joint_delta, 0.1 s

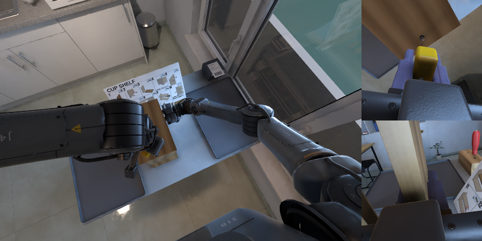R joints 42 20 -84 47 -7 62 37, 506 11 220, 3 100 1, 100 -3 0, 20. L joints 115 13 -111 125 -64 11 150, 330 34 430, 0 0 -100, -76 -65 0, 26. Torso joints 657. Base. Camera 209 -21 963, 30 -13 -94, -40 -92 0

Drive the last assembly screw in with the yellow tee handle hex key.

R504501496502497498500480 L496499497499501496499474 B500500500
